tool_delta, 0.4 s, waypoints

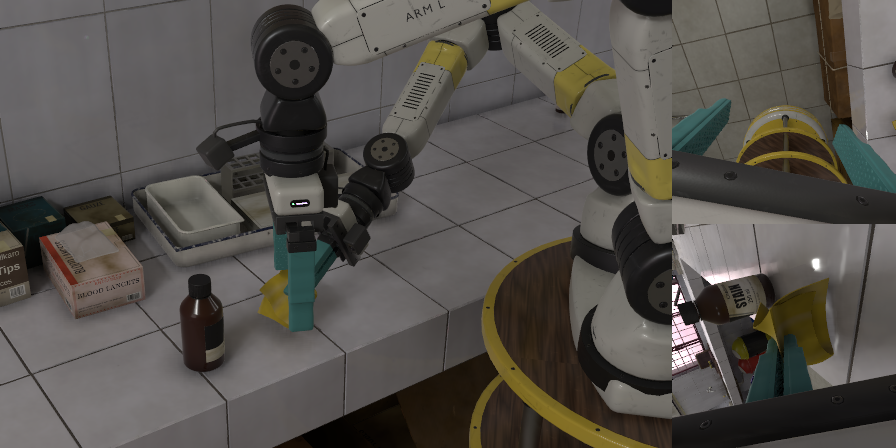R -46 774 1204, -54 51 -67, 32 86 40, 4. L -36 549 863, 0 100 0, -18 0 98, 110. Camera 841, 1 48 88, 100 -2 0

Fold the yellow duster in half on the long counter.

R501523494516501500496 L500500500
